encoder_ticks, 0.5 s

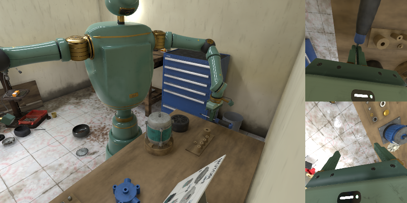R joints 84 90 -88 81 122 -100 -67, 352 -626 247, 0 0 -100, 100 -1 0, 104. L joints 89 56 -123 90 103 -62 61, 440 369 81, 0 0 -100, 14 -99 0, 5. Torso joints 415. Base. Camera 971 -456 676, -72 52 -47, 58 82 1
3007,3072,1051,2972,3436,914,1280,104,3062,2680,650,3077,3225,1338,2747,5,415,0,0,2048

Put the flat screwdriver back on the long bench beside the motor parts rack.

3002,3072,1050,2958,3433,918,1257,104,2967,2645,666,2975,3205,1420,2673,0,415,0,0,2048
